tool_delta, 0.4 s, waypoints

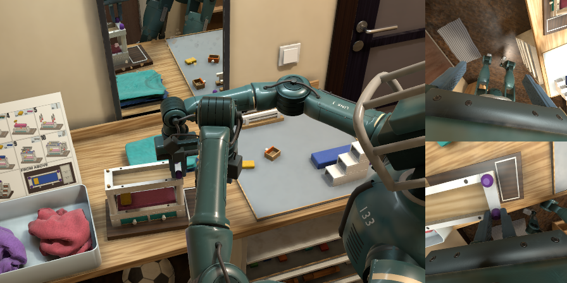R -108 1014 1050, 0 100 0, 98 0 19, 18. L -1 770 724, 0 100 0, 34 0 94, 110. Base. Camera 1205, -1 65 76, 100 1 0

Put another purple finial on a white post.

R500500500500500499517 L500500500 B500500500
